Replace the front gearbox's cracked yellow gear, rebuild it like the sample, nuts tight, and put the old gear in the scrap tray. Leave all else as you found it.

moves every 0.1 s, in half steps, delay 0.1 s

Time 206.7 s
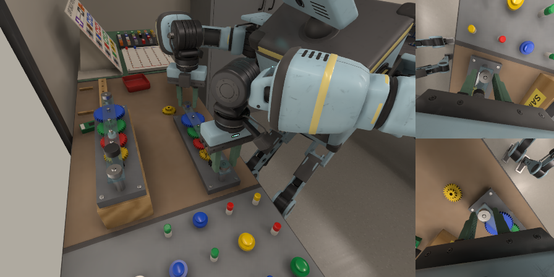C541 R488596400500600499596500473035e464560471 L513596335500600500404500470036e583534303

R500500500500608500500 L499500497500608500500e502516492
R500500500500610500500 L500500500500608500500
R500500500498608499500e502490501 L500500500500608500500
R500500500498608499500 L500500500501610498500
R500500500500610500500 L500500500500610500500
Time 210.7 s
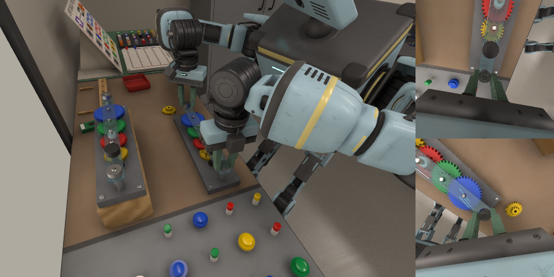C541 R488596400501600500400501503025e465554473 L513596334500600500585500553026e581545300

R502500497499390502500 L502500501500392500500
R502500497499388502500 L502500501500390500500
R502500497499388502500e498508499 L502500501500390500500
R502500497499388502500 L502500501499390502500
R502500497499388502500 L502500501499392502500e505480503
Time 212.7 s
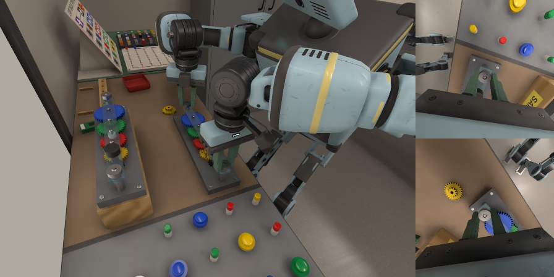C541 R488596400500600499600500492035e464561471 L513596335500600501412500453034e583532303

hold
R498500499500516500500 L501500498500516500500
R498498499500558500500 L501498498500558500500
R500498500500594500500e500490504 L498498499500594500500
R500500500500608500500 L498500499500608500500
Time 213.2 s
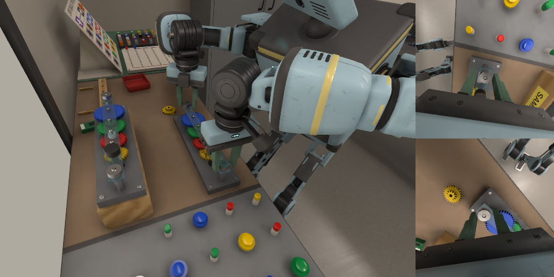C541 R488595400500600500593500464035e464560471 L513596335500600501402500480036e583535302

R499500502500610500500 L500500500500610500500
R500500500498610499500e502490505 L500500500500610500500e497512496
R500500500498610499500 L500500500500610500500
R500500500500608500500 L500500500500608500500
R500500500500610500500e501488503 L500500500500608500500
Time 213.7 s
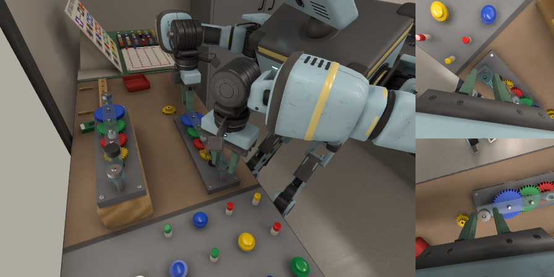C541 R488596400500600499518499402035e465558472 L513596335500600501432500573036e582539301

R500500500500608500500 L500500500500608500500
R500500500500608500500 L500500500499610502500
R500500500500608500500 L500500500500610500500
R500500500500610500500e501488503 L500500500500610500500e499512497
R500500500498610499500 L500500500500610500500
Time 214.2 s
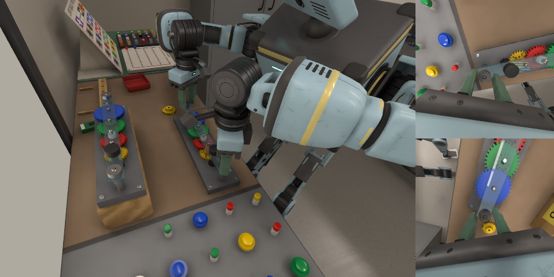C541 R488596400500600499426499433035e465555472 L513596334500600500526500597036e582544300

R500500500498610499500 L500500500500610500500
R500500500501610498500e499492502 L500500500500610500500
R500500500501610498500 L500502500500608500500
R500500500500610500500e503484504 L500500500500608500500e498508499
R500500500500610500500 L500500500500610500500
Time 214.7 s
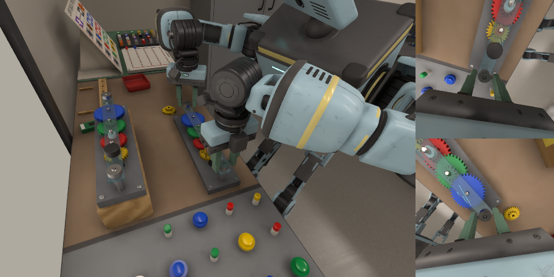C541 R488596400500600500404500528035e465553473 L513596334499600500596500529036e581547299

R500498500498610499500 L500500500500610500500
R500500500498608499500 L500500500498610499500
R500500500500608500500e503488504 L500500500498608499500e496504500
R500500500500610500500 L499500502500608500500
R500500500500610500500 L500500500500610500500
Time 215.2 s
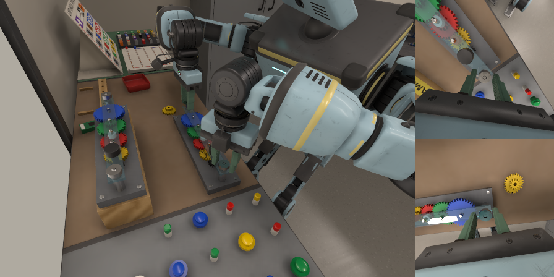C541 R488596400500600500474500596035e466550473 L513596334500600500575500433036e581550299

R500500500500610500500e502490501 L500502500500610500500
R500500500498610499500 L500502500501610498500
R500500500498592499478 L500500500500594500478
R500500500500550500500 L500500500500552500500
R500500500500516500500
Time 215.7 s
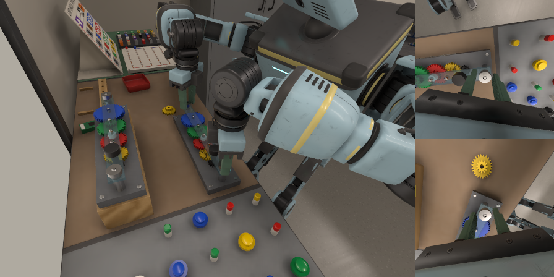C541 R488596400500600499557500582031e466549474 L513596334500600501496501400028e580552299

hold
R500500500500482500500 L501500503500482500500
R500500500500440500500e500500500 L501500503500442500500e501488498
R500500500500406500500 L502500501500406500500
R498500499500392500500 L500500500500392500500
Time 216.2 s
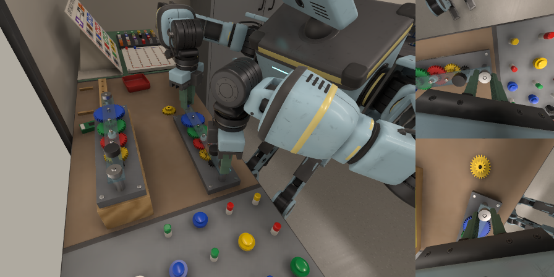C541 R488596400500600499538500593025e466549474 L513596334499600500518500402026e581551299

R498500499500390500500e499506497 L500500500500390500500
R499500497500390500500 L500500500500388500500
R499500497500392500500 L502500501500390500500e504486500
R499500497499392502500 L502500501500392500500
R499500497499390502500 L502500501500392500500
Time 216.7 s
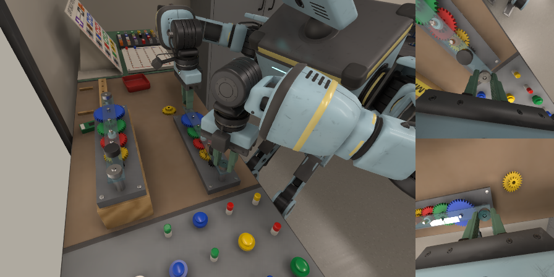C541 R488596400501600500442501581025e465552474 L513596334500600500593500464026e581548299

R499500497500390500500e498508499 L502500501500390500500
R500500496499392502500 L502500501500390500500
R500500496499390502500 L502500501500390500500e503484502
R500500496499390502500 L502500501500390500500
R502500497499390502500e498508499 L502500501500390500500
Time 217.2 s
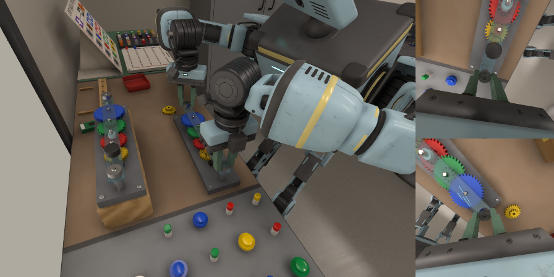C541 R488595401501600500400501503025e465554473 L513596334500600500585500552026e581546300

R502500497499390502500 L502500501500390500500
R502500497499390502500 L502500501500392500500
R502500497500390500500e499506497 L502500501500392500500e503482504
R502500497500390500500 L502500501500390500500
R504500497498390499500 L502500501500390500500
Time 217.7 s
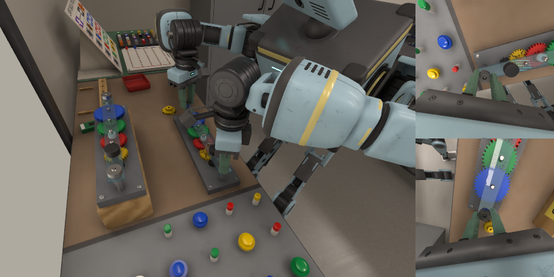C541 R487595400500600500454500411025e465557472 L513596334500600500490500599026e582541300

R504500497498390499500 L502500501500392500500
R504500497500390500500e499504497 L502500501500392500500e504480505
R504500497500390500500 L502500501500390500500
R504500497500390500500 L502500501500390500500
R503500499500390500500 L502500501500390500500
